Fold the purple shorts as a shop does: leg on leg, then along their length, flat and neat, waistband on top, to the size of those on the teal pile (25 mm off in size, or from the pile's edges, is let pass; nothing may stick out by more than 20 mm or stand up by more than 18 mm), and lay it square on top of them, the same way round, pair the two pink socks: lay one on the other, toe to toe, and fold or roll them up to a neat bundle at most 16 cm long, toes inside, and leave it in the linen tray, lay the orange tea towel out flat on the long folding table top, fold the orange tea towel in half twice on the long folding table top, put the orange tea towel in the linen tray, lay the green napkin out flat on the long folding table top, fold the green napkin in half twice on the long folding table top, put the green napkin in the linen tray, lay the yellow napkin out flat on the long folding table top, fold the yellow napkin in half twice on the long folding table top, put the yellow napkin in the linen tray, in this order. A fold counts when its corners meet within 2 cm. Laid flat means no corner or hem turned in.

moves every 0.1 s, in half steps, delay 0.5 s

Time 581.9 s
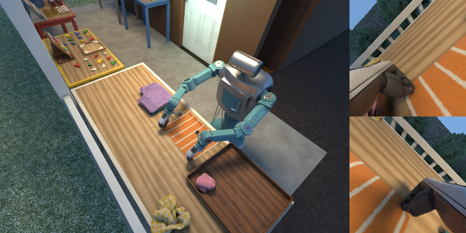C550 R488788461506600504420507440000t514542623i521547624m505547623e537745539 L537788396506600505580492559000t513457624i521453625m505453624e623744427

R516476512496498505500 L516478515496500505500t503491497i500503499m499500500
R514484511498498503500i499487493 L513486512498500503500
R508494506499500502500
Lt502494499i499502499m500500499
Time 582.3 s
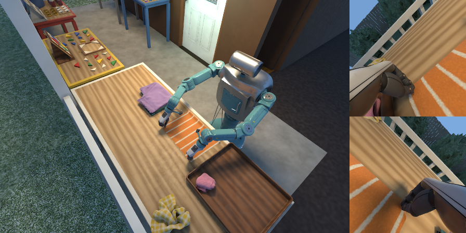C550 R489783462503600503420504440000t513542623i521547624m505547623e535745543 L537783396504600503580495560000t513457624i521453625m505453624e627743423

Lt502495499m500499500
L500500500
Lt502494498
Lm500501500
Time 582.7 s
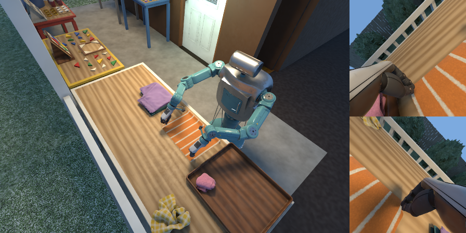C550 R492779464500600500420500439000t513542623i520548625m505547623e533747547 L540779399500600500580500560000t514457624i522451625m504451625e631745420

Lt502492497i500502499
Lt503491497i500503499m500501499
Lt502492497i500502499
Lt502493498
Lt503491497i499503499m500501500
Lt503490497i499504499m500502500
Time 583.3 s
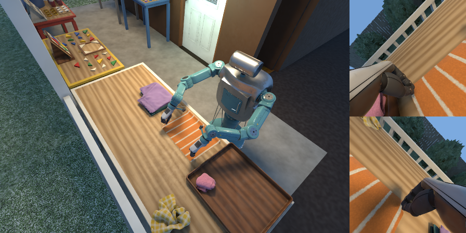C550 R492779464500600500420500440000t514543623i520549625m505547623e533747547 L541779399500600500580500560000t513458625i521452625m504451624e631745420

Lt503488496i499504498m500502499
Lt503487496i499507497
Lt503486495m501503498
Lt504483493i499511495m501504498
Li499510495
Lt504483493i499511495m500505498
Lt504480491i499513494m500506497
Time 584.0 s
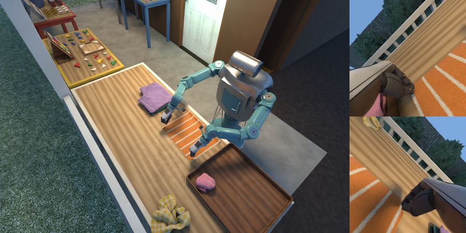C550 R492779464500600500420500440000t514543623i520549625m505547623e533747547 L541779399500600500580500560000t513457624i521450625m504451625e631745420

hold
Lt504481492
hold
Lm501505497
hold
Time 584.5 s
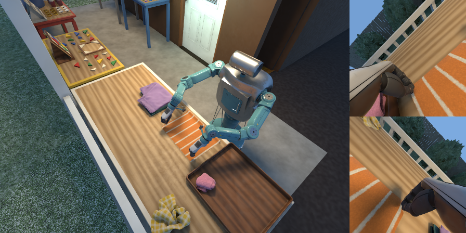C550 R492779464500600500420500440000t514543623i520549625m505547623e533747547 L541779399500600500580500560000t513455624i521450625m504451625e631745420

hold
Lt504480491i499514494m500506497
Lt504479491
Lt504481492i498512494
Lt503487495i496507497m501505498
Lt503490496i496504498m501504498
Li496506498m501505498
Lt503491496i498507497m501505497
Lt504492497i499506497m501505498
